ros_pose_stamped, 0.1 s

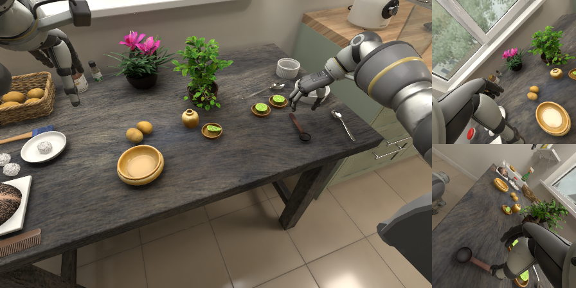R 603 -458 91, 0 0 -100, 37 93 0, 45, tips 13 11 105, 19 70 106, 5 67 105, -9 34 56, -18 33 50. L 592 81 306, 0 0 -100, -100 0 0, 81, tips 13 10 103, 18 -89 104, 3 -89 105, -11 -90 102, -24 -88 86. Camera 196 -27 529, 62 -23 -75, -35 -94 0
right_pose: {position: {x: 0.6033, y: -0.4584, z: 0.0905}, orientation: {x: -0.189, y: -0.982, z: -0.001, w: 0.000}}
right_gripper: {position: 0.0454}
right_thumb: {thumb_x: 0.0128, thumb_y: 0.0106, thumb_z: 0.1045}
right_index: {index_x: 0.0195, index_y: 0.0702, index_z: 0.1057}
right_middle: {middle_x: 0.0050, middle_y: 0.0669, middle_z: 0.1053}
right_ring: {ring_x: -0.0086, ring_y: 0.0337, ring_z: 0.0556}
right_little: {little_x: -0.0175, little_y: 0.0330, little_z: 0.0500}
left_pose: {position: {x: 0.5920, y: 0.0813, z: 0.3064}, orientation: {x: -0.707, y: 0.707, z: 0.000, w: 0.000}}
left_gripper: {position: 0.0806}
left_thumb: {thumb_x: 0.0126, thumb_y: 0.0103, thumb_z: 0.1033}
left_index: {index_x: 0.0177, index_y: -0.0890, index_z: 0.1043}
left_middle: {middle_x: 0.0034, middle_y: -0.0895, middle_z: 0.1053}
left_ring: {ring_x: -0.0105, ring_y: -0.0901, ring_z: 0.1021}
left_little: {little_x: -0.0236, little_y: -0.0879, little_z: 0.0857}

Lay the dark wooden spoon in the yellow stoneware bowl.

right_pose: {position: {x: 0.6055, y: -0.4602, z: 0.0724}, orientation: {x: -0.149, y: -0.989, z: -0.001, w: 0.001}}
right_gripper: {position: 0.0394}
right_thumb: {thumb_x: 0.0128, thumb_y: 0.0136, thumb_z: 0.1045}
right_index: {index_x: 0.0195, index_y: 0.0666, index_z: 0.1057}
right_middle: {middle_x: 0.0050, middle_y: 0.0655, middle_z: 0.1053}
right_ring: {ring_x: -0.0088, ring_y: 0.0338, ring_z: 0.0554}
right_little: {little_x: -0.0172, little_y: 0.0331, little_z: 0.0500}
left_pose: {position: {x: 0.5921, y: 0.0814, z: 0.3064}, orientation: {x: -0.707, y: 0.707, z: 0.000, w: 0.000}}
